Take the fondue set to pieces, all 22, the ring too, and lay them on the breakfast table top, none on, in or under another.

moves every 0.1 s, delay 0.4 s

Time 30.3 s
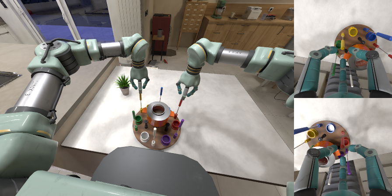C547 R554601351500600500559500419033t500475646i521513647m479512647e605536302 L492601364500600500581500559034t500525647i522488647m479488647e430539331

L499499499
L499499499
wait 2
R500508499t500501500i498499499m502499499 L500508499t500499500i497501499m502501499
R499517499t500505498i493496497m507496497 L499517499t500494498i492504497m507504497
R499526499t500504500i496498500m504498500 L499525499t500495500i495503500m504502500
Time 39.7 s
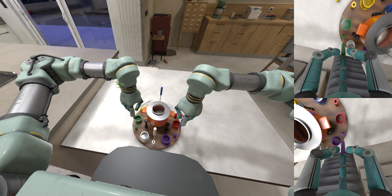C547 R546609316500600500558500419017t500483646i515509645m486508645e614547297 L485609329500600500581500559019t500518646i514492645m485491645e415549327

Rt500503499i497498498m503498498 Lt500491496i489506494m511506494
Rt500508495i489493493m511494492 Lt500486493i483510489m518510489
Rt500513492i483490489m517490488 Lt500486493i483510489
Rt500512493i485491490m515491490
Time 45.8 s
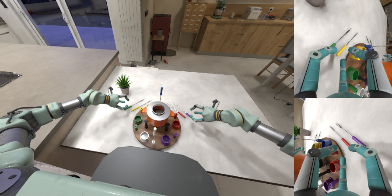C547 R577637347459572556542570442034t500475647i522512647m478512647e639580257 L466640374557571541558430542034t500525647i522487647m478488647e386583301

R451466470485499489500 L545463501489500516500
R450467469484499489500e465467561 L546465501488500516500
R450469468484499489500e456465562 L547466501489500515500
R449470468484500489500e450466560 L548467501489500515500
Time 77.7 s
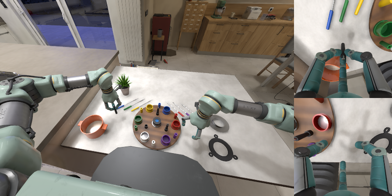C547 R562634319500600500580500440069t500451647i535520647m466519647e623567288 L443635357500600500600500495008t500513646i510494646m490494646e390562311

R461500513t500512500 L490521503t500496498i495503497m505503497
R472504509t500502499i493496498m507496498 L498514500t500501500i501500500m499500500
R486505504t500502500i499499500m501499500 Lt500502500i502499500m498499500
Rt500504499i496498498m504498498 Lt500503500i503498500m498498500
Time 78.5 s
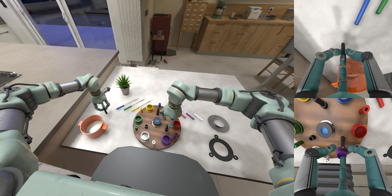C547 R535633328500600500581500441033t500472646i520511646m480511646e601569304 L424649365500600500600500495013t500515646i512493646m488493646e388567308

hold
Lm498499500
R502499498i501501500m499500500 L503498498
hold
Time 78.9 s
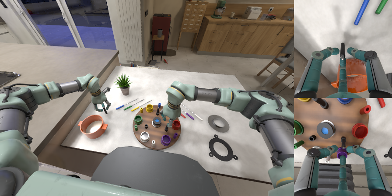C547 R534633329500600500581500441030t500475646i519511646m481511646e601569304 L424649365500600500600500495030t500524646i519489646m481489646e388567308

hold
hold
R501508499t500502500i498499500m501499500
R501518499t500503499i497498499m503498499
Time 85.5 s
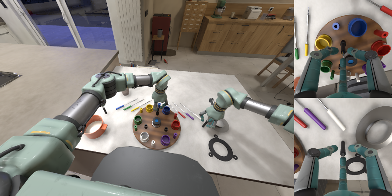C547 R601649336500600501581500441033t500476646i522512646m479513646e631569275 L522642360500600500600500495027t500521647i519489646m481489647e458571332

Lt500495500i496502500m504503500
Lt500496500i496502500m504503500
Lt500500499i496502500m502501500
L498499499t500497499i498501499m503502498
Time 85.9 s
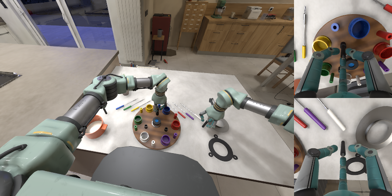C547 R601649336500600501581500441033t500476646i522512646m479513646e631569275 L522644360500600500600500495017t500515647i515491646m486492647e458572332

Lt500491496i491505495m511506494
Lt500485493i484509490m518510489
Lt500483491i481511487m521512486
hold
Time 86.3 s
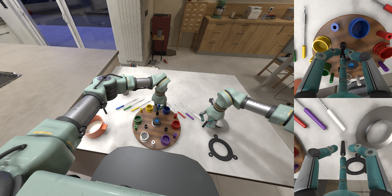C547 R601649337500600501581500441033t500476646i522512646m479513646e631569276 L522644360500600500600500495012t500513647i512493647m488493647e458572332

Lt500490494i487508492m514509491
hold
R499496499 L499497499
R499487499 L499488499
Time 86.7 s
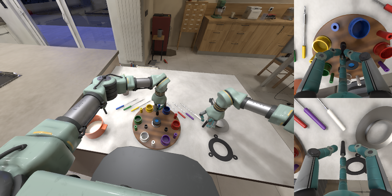C547 R601649336500600501581500441033t500476646i522512646m479513646e631569275 L522644360500600500600500495009t500511646i511493646m489493646e458572332

R498477499 L499477499
R496470499 L496466499
R491470499t500494500i504503500m496502500 L490463498
R478475500t500486500i512507500m488507500 L474468498t500487494i485508491m516509490
R464482501t500481500i517510500m483510500 L457477498t500486493i483509489m518511489
R451488502e482504524 L441487499t500484492i481510488m519512487
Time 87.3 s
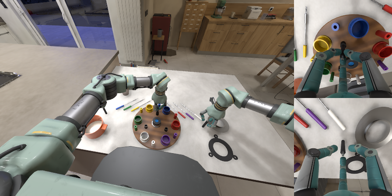C547 R601645336500600501581500441033t500476646i522512646m479513646e632566275 L522640360500600500600500495009t500511646i511494646m489494646e457568332

R445492502t500492500 L434493498
R443495502 L432498498
R443496501 L433501497e443502488
R444497501 L434504497
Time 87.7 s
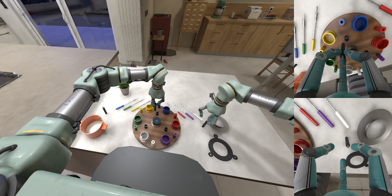C547 R593637337500600501581500441063t500460646i534520646m466520646e629563280 L512630360500600501600500495008t500511646i511494646m489494646e443562334

R443498501 L434506497
R443500502 L434508498
R443501502 L434510498
R443502502 L435513498
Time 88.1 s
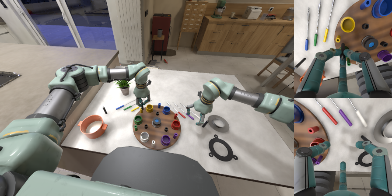C547 R574635338500600501581500441074t500455646i539523646m461523646e621565289 L489629359500600500600500495008t500510646i511493646m489494646e422561329

R444503501 L436516498
R444504502 L439521498
R445505501 L444525498
R447507501 L459528498
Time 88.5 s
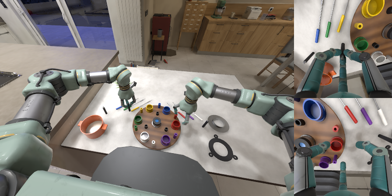C547 R554636339500600500581500441074t500455646i539523646m461523646e609568299 L466633359500600500600500495008t500510646i511493646m489494646e404562321

R450509501 L475527498t500489494i485508491m515509491
R460512501 L491521498t500496498i495503497m505503497
R472513501 L498514499t500501500i501500500m499500500
R486510499 Lt500502500i502499500m498499500
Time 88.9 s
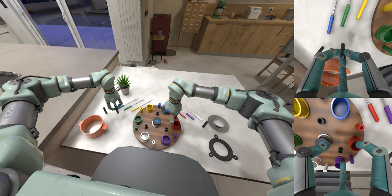C547 R534638340500600500581500441074t500455646i539523646m461523646e594570307 L445641359500600500600500495008t500510646i511493646m489494646e393565312

Lt500503500i502499500m498499500
Lt500504500i503498500m497498500
L501499498t500512500i510494500m491495500
Li508496500
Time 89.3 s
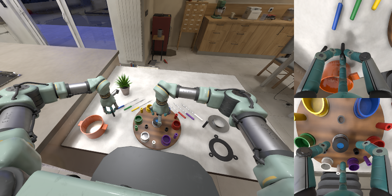C547 R521642340500600500581500441074t500455646i539523646m461523646e585573310 L441649358500600500600500495011t500512647i512493646m488493647e392568311

Lm494497500
hold
R502498499 L502498499
R503499499
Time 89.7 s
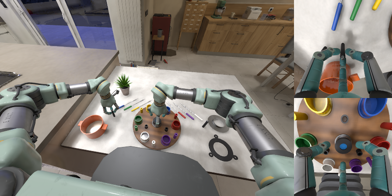C547 R519643340500600501581500441074t500455646i539523646m461523646e583574311 L441649359500600500600500495021t500518647i516491646m484491647e392568312

hold
L502498498
hold
hold
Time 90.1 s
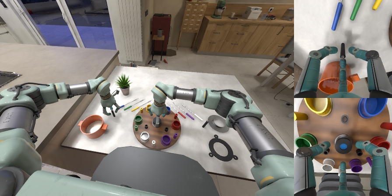C547 R520643340500600500581500441074t500455646i539523646m461523646e583574310 L441649359500600500600500495034t500525647i522488646m478488647e392568312

hold
R500505498
R500512498
R500519498
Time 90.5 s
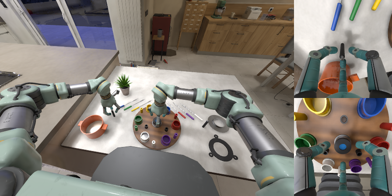C547 R520643341500600501581500441074t500455646i539523646m461523646e583574310 L441649358500600500600500495034t500525647i522488646m478488647e392568312

R500519499
R500515499e496514497
R501509499t500504500i497498500m503498500e497511498
R501504498t500512500i490494500m510494500
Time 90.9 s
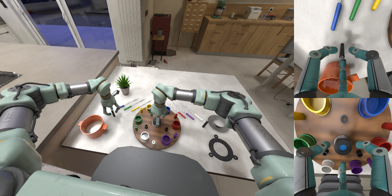C547 R520647340500600500581500441074t500455646i539523646m461523646e583576310 L441649358500600500600500495034t500525647i522488646m478488647e392568312

hold
R501499499t500511500i490494500m510494500
R501499499t500503499i495497499m504497499
Rt500514495i482490493m517490493
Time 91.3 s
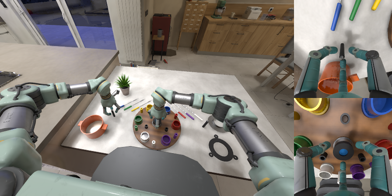C547 R520651340500600500581500441066t500460646i536521646m464521646e582580309 L441649358500600500600500495034t500525647i522488646m478488647e392568312

Rt500525489i469482484m530482484
Rt500530486i464479478m535480479
Ri465479479
Ri466479480
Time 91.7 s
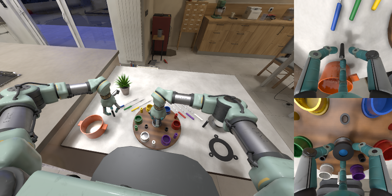C547 R520651340500600500581500441052t500466646i530517647m471517646e582580309 L441649358500600500600500495034t500525647i522488646m478488647e392568312

R502496498m535481480
R503495497
R505495496
R505496495
L501498499
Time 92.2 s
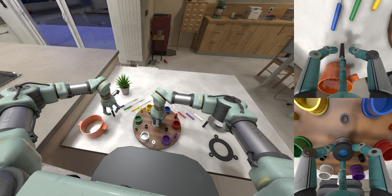C547 R520651340500600500581500441048t500469645i528517646m472516645e582580309 L441649358500600500600500495034t500525647i522488646m478488647e392568312

hold
hold
R500492499 L501486499
R499485501i467478480m535482480 L501475498
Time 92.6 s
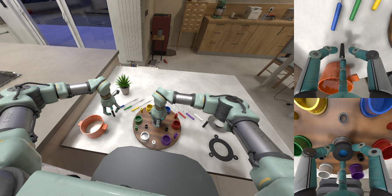C547 R521650340500600501581501441048t500468645i528517646m472516645e584579309 L441649358500600500600500495034t500525647i522488646m478488647e393568312

R506479499 L505467498
R518479495500499500500 L512469495t500504500i504497500m496498500
R537485489 L527476493t500513500i511493500m489493500
R552491485 L543483489t500514500i512493500m488493500
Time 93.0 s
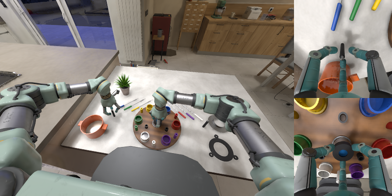C547 R521649339500600501581500441048t500469645i528517646m472516645e584578309 L441647358500600500600500495034t500525647i522488646m478488647e392566311

R562498482499499500500 L555489487
R565501481 L559493485
R565503481500498500500 L560496485i502499500
R563505481 L560498485
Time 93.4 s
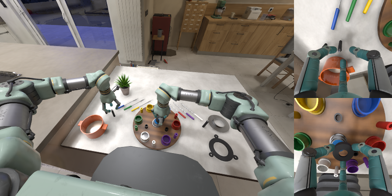C547 R526643339500600501581500441048t500469645i528517646m472516645e590574308 L445638358500600500600500495043t500530647i525485646m475486647e393563313

R563507481500498500500 L560499485
R562510481 L560500485
R562513481 L559501485
R561516481499499500500 L559503485
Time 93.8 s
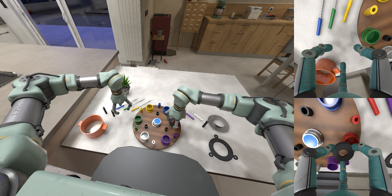C547 R547643333500600500582500442048t500469645i528517646m472516645e608572299 L464635353500600500600500495063t500540647i534480646m466480647e403563320

R559521482 L559504485
R553525484500499500500 L559506485e556514510
R539529488500499499500 L557508486
R523528493t500521492i473483487m527485487 L554510487
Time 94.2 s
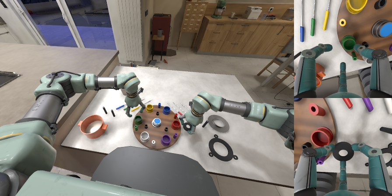C547 R572648326500600500583500444048t500469645i528517646m472516645e627572281 L488636348500600500600500495063t500540647i534480646m466480647e423566329

R509522496t500507498i490494497m510495497 L543513489
R502515498501500500500t500499500i501500500m499500500 L531514492
Rt500498500i501501500m498501500 L516511495
Rt500497500i502501500m498501500
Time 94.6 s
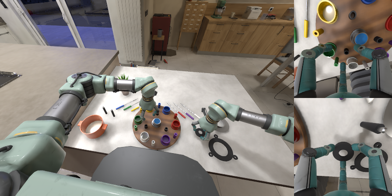C547 R588656321499600500583500445048t500469645i528517646m472516645e633573272 L506638344499600500600501495063t500540647i534480646m466480647e437569332

Rt500497500i503502500m497502500
Rt500492500i507504500m494504500
Rt500493501
Rm496502501
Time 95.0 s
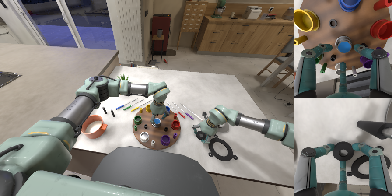C547 R591663320500600500584500445053t500466646i530518646m470517646e632576270 L519643341499600500600501495063t500540647i534480646m466480647e450574332

hold
R498499499 L498498499
R497498500m499500500 L497498499
Ri500500501m499501500
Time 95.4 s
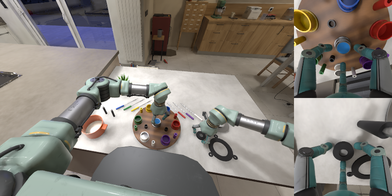C547 R591663320500600501584501445067t500458646i536521646m465521646e633576270 L519644341500600500600500495063t500540647i534480646m466480647e450574332

hold
R499499499m499500500
hold
L499499499
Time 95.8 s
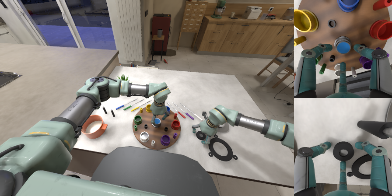C547 R590663321500600500584501445069t500457647i537522646m463521647e632576270 L519643341500600500600500495063t500540647i534480646m466480647e450574332

L499503499
Ri500499500 L499511499
L498518499t500495500i496502500m504502500
L498522499
L499519499t500488500i490506500m511506500
L499513499t500492500i493504500m507504500
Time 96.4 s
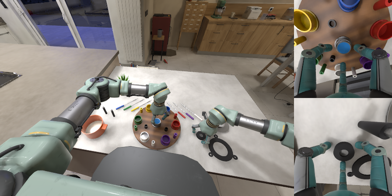C547 R590663321500600501584501445070t500457647i537522647m463521647e632576270 L519645341500600500600500495063t500540647i534480646m466480647e450574332

Ri499500499 L499506499t500496499i495503499m505503498
Lt500494498i493504498m508505497
Lt500493498i492505497m509505497
Ri501500500 Lt500492498i491505497m510506497
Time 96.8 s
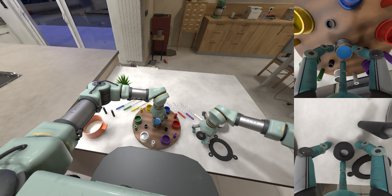C547 R590663321500600501584500445070t500457647i538522647m463521647e632576270 L519652341500600500600500495045t500530647i527485646m474485647e450579330

Rm500501500 Lt500491497i490506496m511506496
Li489506496m512507496
R499493499 L498494500t500490497
R499483499 L498484500
R495473501500501500500 L497471499
R488467502500502500500 L495460498
R476467506500504500500t500498500i501501500m498500500 L484460494e484478505
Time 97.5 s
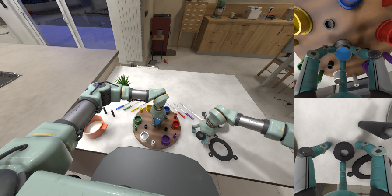C547 R590663321500600500584500445069t500457647i537521646m463522646e632576271 L519652341500600500600500495042t500529646i525486646m475486646e450579330

R463470509500506500500 L466467490e466483502
R453476512500508500500 L448479485e449491497
R448481514500509500500e472505536 L437488484
R446485514499510499500 L433495482
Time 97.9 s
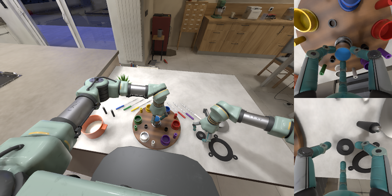C547 R588654321500600501583501444069t500457647i537521646m463522646e633573271 L518643340500600500600500495042t500529646i525485646m475485646e449574332

R447488513499511500500 L433500481
R447490513500511500500 L433504481
R447492513501511500500 L434507481
R446494514501511500500 L435512481
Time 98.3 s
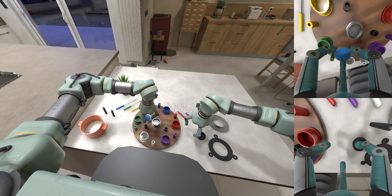C547 R573646326500600501577501436072t500456646i538522646m461522646e627571280 L501636336500600501600500495042t500529646i525485646m475485646e433569331

R446495514500511500500 L436516482
R447497514500511500500 L439524482
R447498514500510500500 L444531484
R448500514500509500500 L456536487
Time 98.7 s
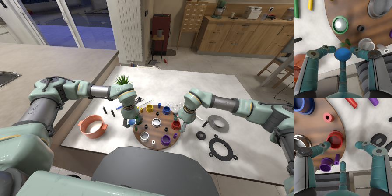C547 R552643331500600500567500425072t500456646i538522646m461522646e612574295 L475638329500600501600500495042t500528646i525485646m475485646e405568321

R449502513500508500500 L471537491
R456506511500507500500 L486531495t500496499i494503498m506504498
R467509508501505501500 L496522498t500501500i499500500m501500500
R480509505501504501500 L500511499t500501500i501499500m499499500
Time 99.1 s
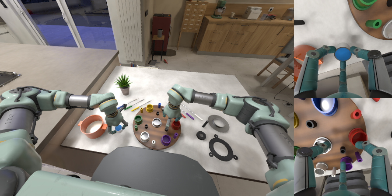C547 R533643337500600500557500418072t500456646i538522646m461522646e596576305 L455648324500600500600500495042t500528646i525485646m475485646e389571308

R491505502 Lt500502500i502499500m498499500
Lt500503500i503498500m497498500
Lt500508500i507496500m493496500
hold
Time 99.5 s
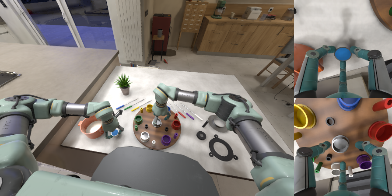C547 R520646340500600500550500414072t500456646i538522646m461522646e583579309 L451658323500600500600500495045t500530646i526485646m474485647e388575305

Li504498500
Lt500502500
L501499499
R502499498 L502499499
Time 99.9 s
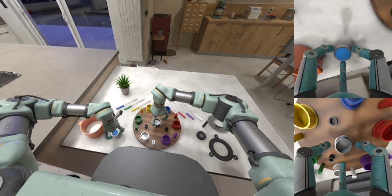C547 R519646341500600500550500413072t500456646i538522646m461522646e582580309 L451658323500600500600500495058t500537646i532481646m468481647e387576305

R503499498 L503499499
hold
hold
hold
R500507499
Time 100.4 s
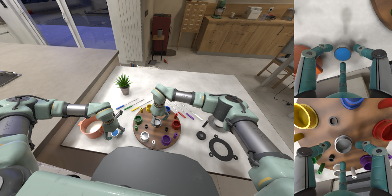C547 R520646341500600500550500413072t500456646i538522646m461522646e583580309 L451658323500600500600500495062t500539646i533481646m466480647e388576305

R500515499t500504500i497498500m504498500
R500522498t500505500i496498500
R500521498t500508500i493496500m508496500
R501515499t500508500i493496500m507496500
R501509499t500505499i494497499m506497499
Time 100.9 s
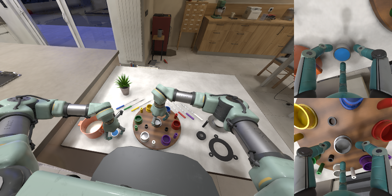C547 R520647341500600500550500413072t500456646i538522646m461522646e583580309 L452658323500600500600500495062t500539646i533481646m466480647e388576305

R501503499t500502500i498499500m502499500
Rt500504500i497498500m504498500
Rt500504499i496497499m505497499
Rt500510497i488493496m512493496
